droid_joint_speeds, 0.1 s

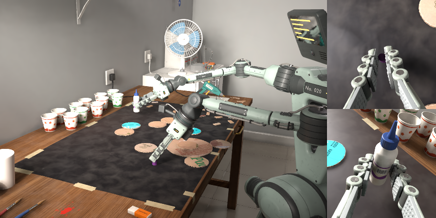R joints 105 98 -114 92 -86 17 -6, 603 -628 66, 90 -5 -43, -6 -100 -1, 28. L joints 89 12 -88 74 -107 60 27, 712 -103 37, 44 -34 -83, -62 -79 0, 13. Torso joints 231. Camera 1095 850 508, -38 -88 -29, -92 39 2

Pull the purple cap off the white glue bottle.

[-0.06, -0.06, -0.19, -0.14, 0.50, -0.24, -0.48, 0.85, 0.00, 0.00, 0.00, 0.00, 0.00, 0.00, 0.00, 0.92, 0.000]
